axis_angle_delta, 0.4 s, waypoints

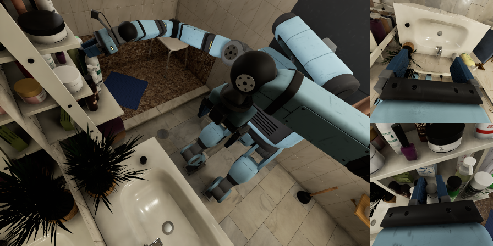R 628 -582 408, 93 -14 -34, -14 -99 0, 24. L 512 -3 541, 0 0 -100, 0 100 0, 94. Camera 794 94 897, -48 -34 -81, -77 61 21

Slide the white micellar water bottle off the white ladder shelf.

right position: -2.9 0.1 0.0; rotation: -0.90 -0.21 0.37 0.1; gripper: 1.6
left position: 0.0 0.0 0.0
